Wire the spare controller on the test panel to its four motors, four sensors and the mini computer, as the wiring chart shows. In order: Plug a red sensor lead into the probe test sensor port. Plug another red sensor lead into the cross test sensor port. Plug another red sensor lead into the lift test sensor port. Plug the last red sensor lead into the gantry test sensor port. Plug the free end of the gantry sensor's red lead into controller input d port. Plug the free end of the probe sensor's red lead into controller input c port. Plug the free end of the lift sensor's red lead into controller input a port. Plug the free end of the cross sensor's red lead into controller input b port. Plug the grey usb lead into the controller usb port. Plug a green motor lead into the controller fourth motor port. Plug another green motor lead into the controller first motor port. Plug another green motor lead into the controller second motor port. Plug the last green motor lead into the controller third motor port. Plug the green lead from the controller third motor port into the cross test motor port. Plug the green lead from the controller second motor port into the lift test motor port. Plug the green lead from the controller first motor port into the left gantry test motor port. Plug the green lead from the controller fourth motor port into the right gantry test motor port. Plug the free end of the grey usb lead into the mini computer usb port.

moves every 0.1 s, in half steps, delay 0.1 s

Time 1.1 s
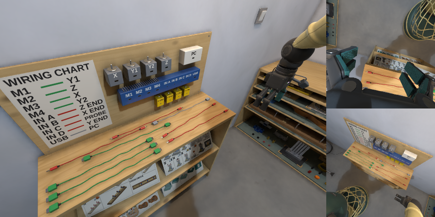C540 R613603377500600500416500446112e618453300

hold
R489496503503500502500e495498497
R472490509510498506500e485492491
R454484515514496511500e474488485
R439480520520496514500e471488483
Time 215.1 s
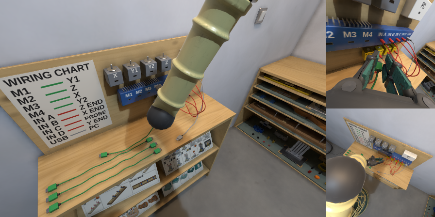C540 R503602384504540592600499496019e551471326

R500484504504468500500
R501488505503468502500
R502492508503470502500e567502533
R498494511504470500500e582516551
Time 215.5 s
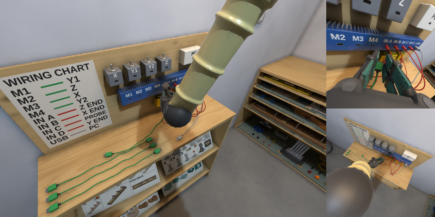C540 R503600385485538591599499516019e563470329

R495496516506470501500e579520547
R493496519507470504500e585528548
R490494520507468504500e597536553
R490496524507468504500e587532545
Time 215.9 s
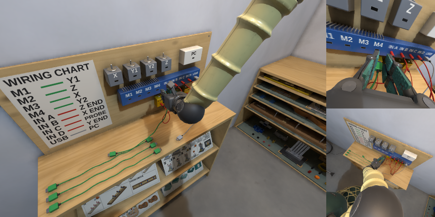C540 R501599389464533587592499538019e582475339

R491498527505470503500e569528532
R490500520504476500500e551520521
R493500512504484500500e534516513
R497500505502492501500e518510508
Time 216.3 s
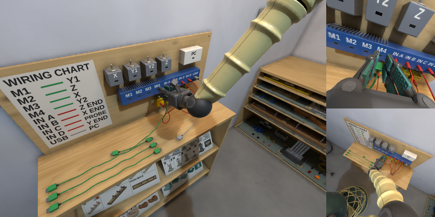C540 R499599393449530581584498554019e593480344

Re507502504
hold
hold
R497498505
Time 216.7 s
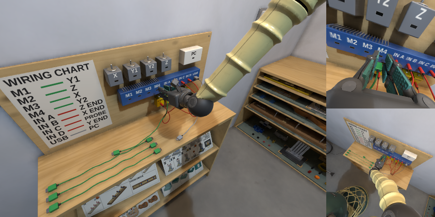C540 R499599393448530580584499555019e594480344

R494498510502500501500
R492500514
R489500514
R489498514
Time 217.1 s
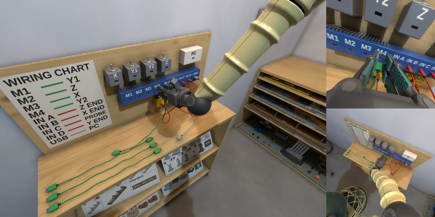C540 R498599396448529580584499555019e593481345

R490498513501502503500e491502499
R492498509e491502499
R494500506500500500500
hold
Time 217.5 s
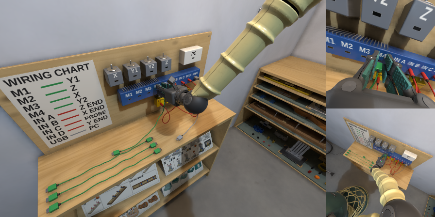C540 R496598399448528581584499554019e592482345

hold
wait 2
R499498502
R496498502
R496500502
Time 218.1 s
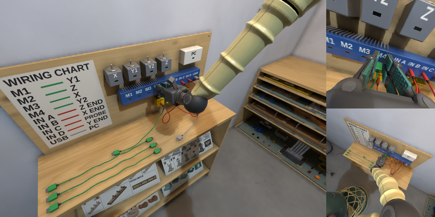C540 R496598399448528581584499554019e592482345

R496500502
R495502504
hold
R498502503
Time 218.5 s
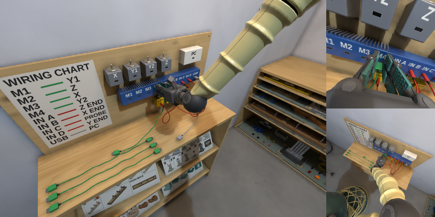C540 R495598399448528581584499554019e591482346

hold
hold
R496502507
R495502509
hold
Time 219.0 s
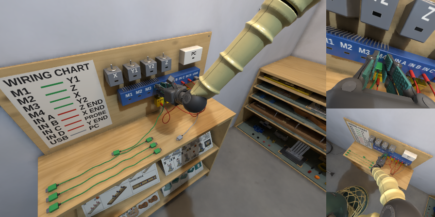C540 R495598400448528581584499554019e592482346

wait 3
R495502509
hold
R492502509
R490502513
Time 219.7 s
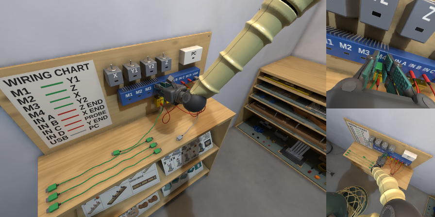C540 R495598400448529581584499554019e591482346

R490502513
R493502512
R493502512
hold
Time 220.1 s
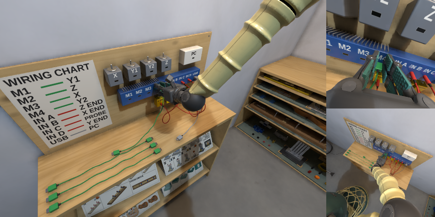C540 R495598401448529580584499554019e591482346

hold
hold
R494504510
R496504507
R498502503
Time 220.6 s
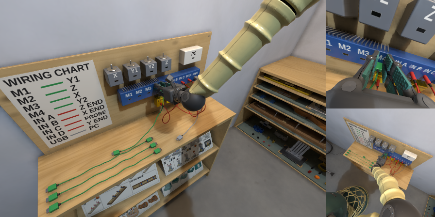C540 R495598401448529581584499554019e591482346

R500502500
R502502497
Re496498500
R501502494
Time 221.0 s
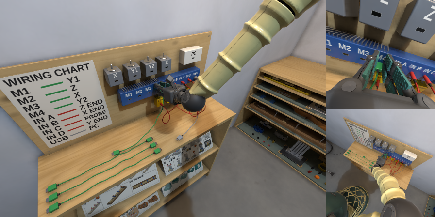C540 R495598401448528581584499554019e591482346

hold
hold
R502502497498500499515
hold
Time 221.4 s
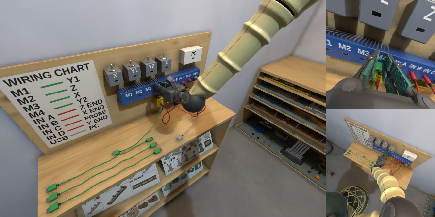C540 R495599400448528581584499554025e591483346

hold
R499498497
R500496496
R504494493
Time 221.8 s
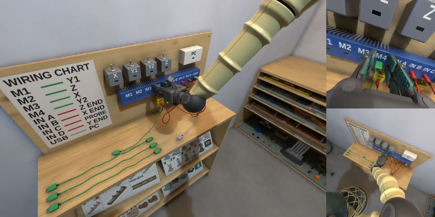C540 R495598400448528581584499554034e591482346

R508492491
R510488487
R509486485
R507486483
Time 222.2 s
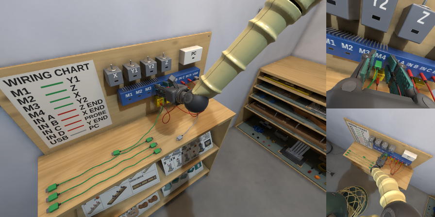C540 R497596397448528581584499554034e594480344

R508488486
R506492490e503490490
R504496493e500492493
hold
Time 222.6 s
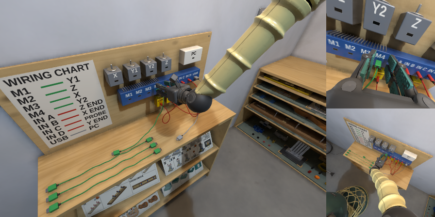C540 R498594395448528581584499554034e595478342

R500498500
hold
hold
R505500480498506499492
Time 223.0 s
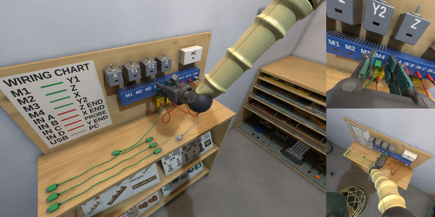C540 R499594395449528581584499554034e595478342

R512498460495514497500
R513496447493522496500e449464465
R512498440491528495500
R506502447491530495500
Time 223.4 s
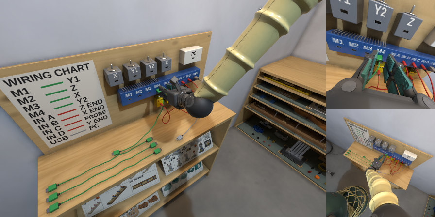C540 R501594385461534586591500541026e586472336

R497504459493532496500
R493508465494532499500
R490514466494532499500e423498477
R488518465494532499500e421504481
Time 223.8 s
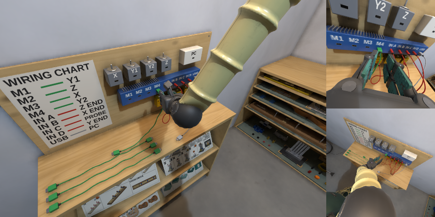C540 R500596375485539591599500516026e570469331

R485520466496532500500e424510487
R484524467496530500500e426516491
R483528469493530500500e431520494
R483528469493530500500e434524498
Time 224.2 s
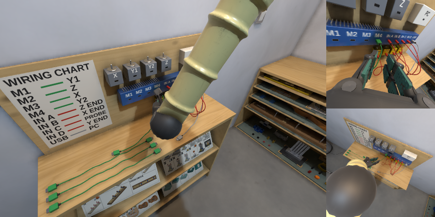C540 R497601369503542590600500496026e555472329

R481528473496530500500e437528500
R480530474496532500500
R479530476494532499500
R479528481496530500500
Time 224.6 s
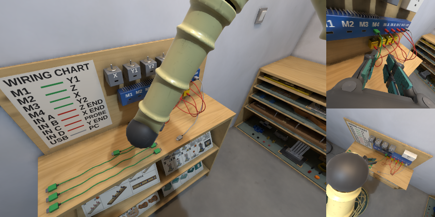C540 R493607364524546585596499473026e542479330

R478528482498530499500
R476528481501530498500
R475530480505528496500
R473532482506528494500
